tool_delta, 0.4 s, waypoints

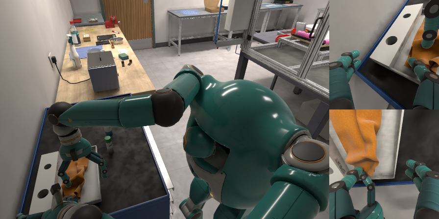R -266 566 386, 12 97 -21, 94 -4 35, 96, tips 0 -57 146, 12 55 147, -12 56 147. L -355 576 285, -76 52 39, 61 37 70, 104, tips 0 62 145, 12 -60 147, -12 -60 147. Base. Camera 619, -1 60 80, 100 1 0

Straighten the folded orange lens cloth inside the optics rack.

R501502512500498500530t500484500i500518499m500518499 L498501502500499501503t500502499i500500500m500500500 B500500500
